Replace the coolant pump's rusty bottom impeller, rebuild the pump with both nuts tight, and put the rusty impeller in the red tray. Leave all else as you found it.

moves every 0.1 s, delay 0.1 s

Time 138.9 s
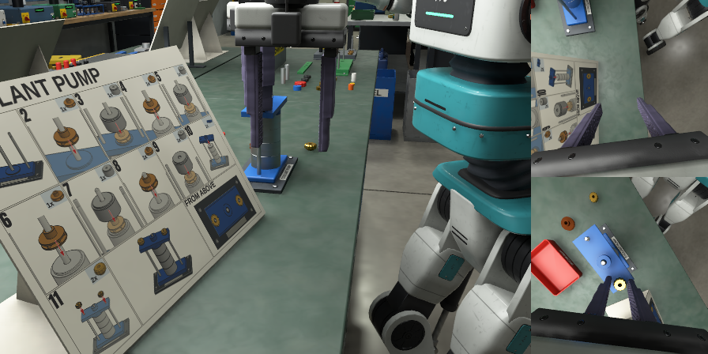C521 R498556475500600500555500416035e515499548 L509553409500600500598500478076e572490367

hold
hold
hold
hold
R500500500500504500500
R500500500500523500500
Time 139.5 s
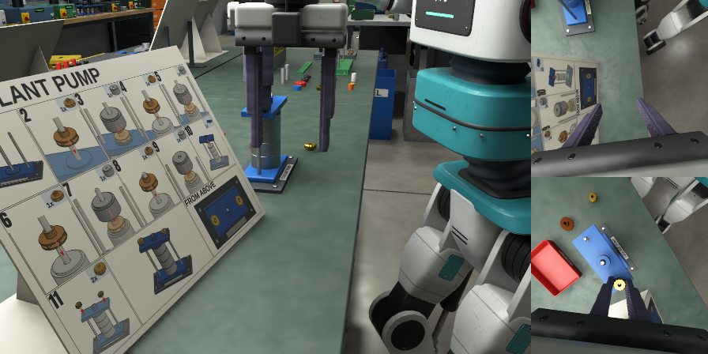C521 R498556475500600500554500416026e515499548 L509553409500600500598500478076e572490367

R500500501500543500500
R500500501500552500500e501492500
R500500501500554500500
R500500501500554500500
R500500501500554499500
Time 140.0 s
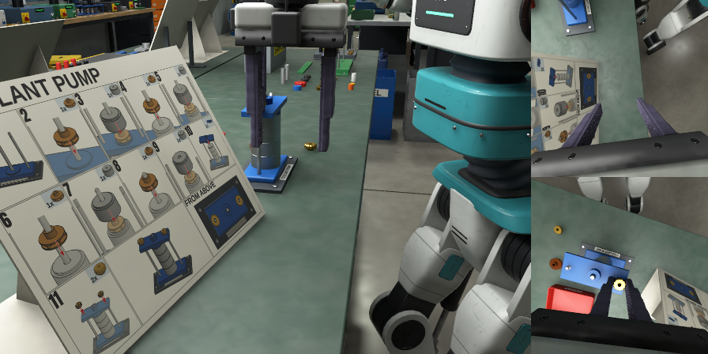C521 R498556475500600500472500404026e516496548 L509553409500600500598500478076e572490367

R500500501500554499500
R500500501500555500500
R500500501500555500500
R500500501500554499500e502491499
R500500501500554499500
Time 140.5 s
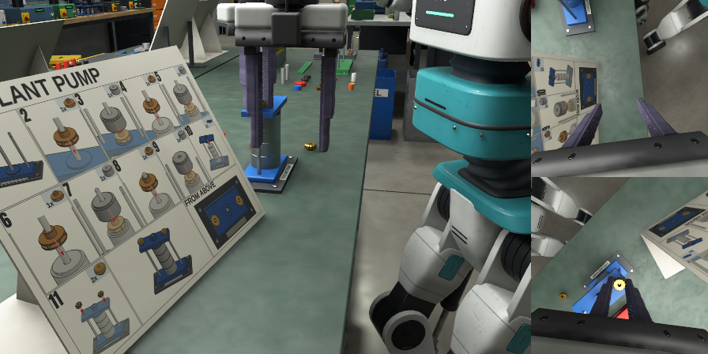C521 R498556475500600500403500475026e516493548 L509553409500600500598500478076e572490367

R500500501501554500500
R500500501501554499500
R500500500500555499500
R500500500500555500500
R500500500500554500500
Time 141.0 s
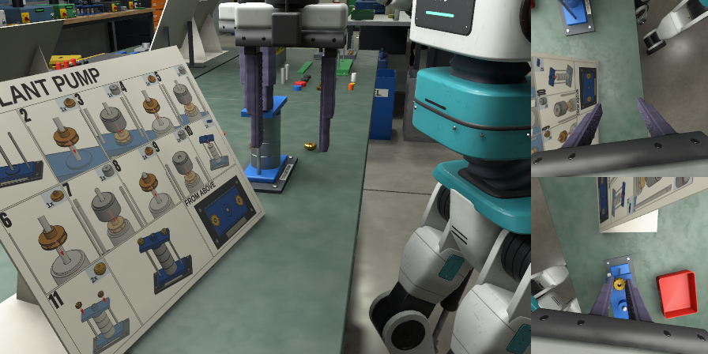C521 R498556475500600500429500570026e517490548 L509553409500600500598500478076e572490367

R500500500500554500500
R500500500500554500500
R500500500500554500500e504489500
R500500500500554500500
R500500500500554500500
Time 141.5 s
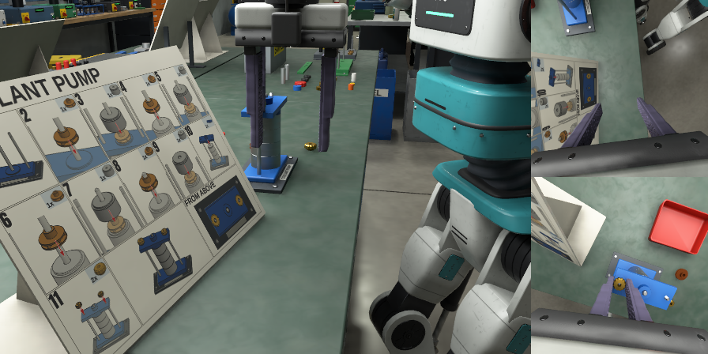C521 R498556475500600500524500597026e519485547 L509553409500600500598500478076e572489367

R500500500500555500500
R500500500500555500500
R500500500500550500500
R500500500500531500500
hold
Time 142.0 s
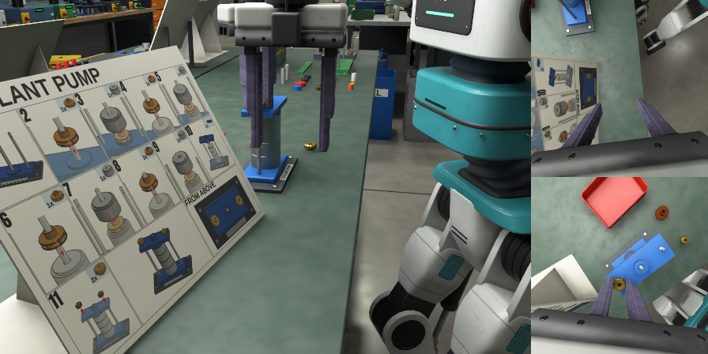C521 R498556475500600500593500536026e521481546 L509553409500600500598500478076e572490367

hold
R500500500499500500500
hold
R500500500500500500500
hold
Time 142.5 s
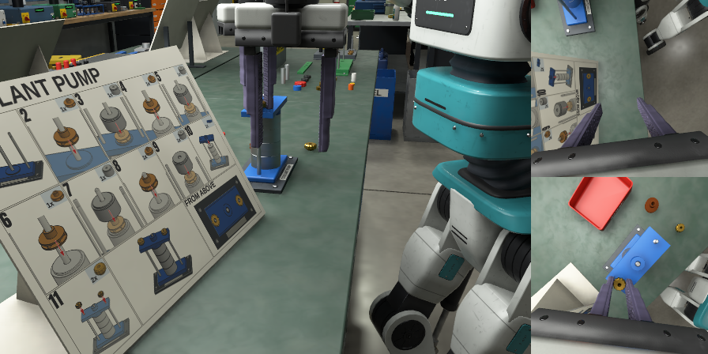C521 R498556475500600500595500532026e521481546 L509553409500600500598500478076e572490367

R500500500500500500514
R500500500500500500509
hold
hold
hold
hold
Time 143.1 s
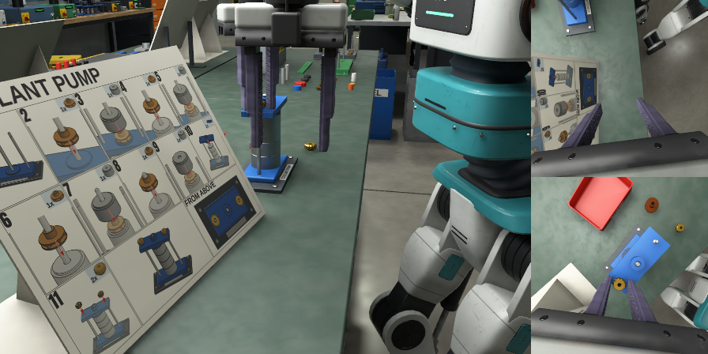C521 R498556475500600500595500532035e521481547 L509553409500600500598500478076e572490367

R500500500500496500500
R500500500500477500500
R500500500500457500500
R499500501500448500500
R500500500500446500500e498507502
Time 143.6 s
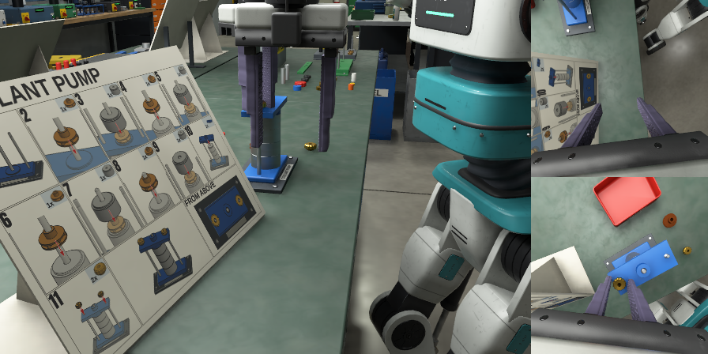C521 R498556475500600500564500576035e519484547 L509553409500600500598500478076e572490367

R500500500500446500500
R500499500500446501500
R500500500500446501500
R500501500500445500500
R500500500500445500500
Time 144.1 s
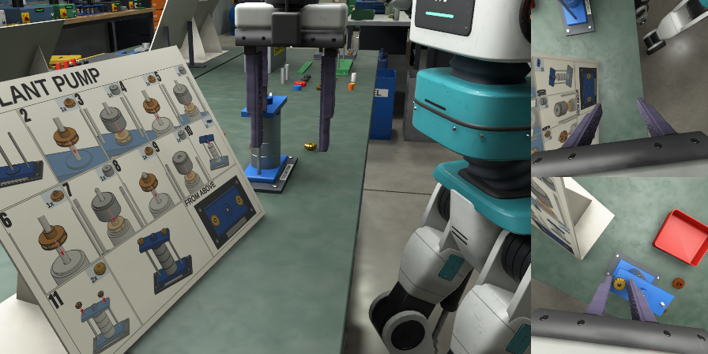C521 R499556475500600500467500594035e518489548 L509553409500600500598500478076e572490367

R500500500500446500500
R500500500500446500500
R500500500500446500500
R500500500500446500500e499504500
R500501500500446500500
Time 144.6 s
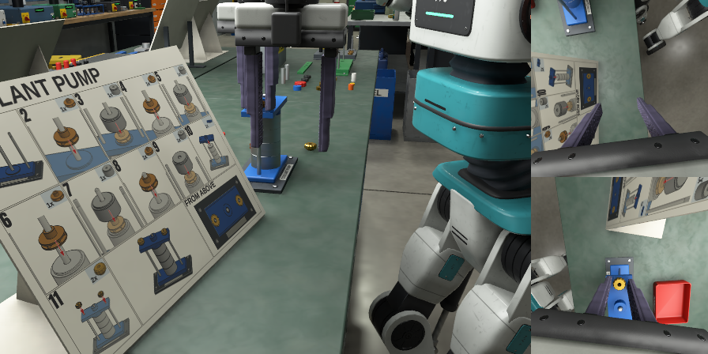C521 R498556475500600500402500520035e517493548 L509553409500600500598500478076e572490367

R500500500500446500500
R500500500500446500500
R500500500500446500500
R500500500500446500500
R500500500500446500500
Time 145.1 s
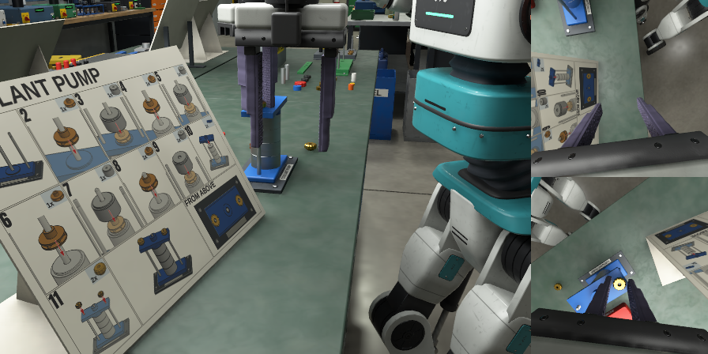C521 R498556475500600500433500426035e516496547 L509553409500600500598500478076e572490367

R500500500500446500500
R500500500500446500500
R500500500500445500500e500500501
R500500500500445501500
R500500500500450501500
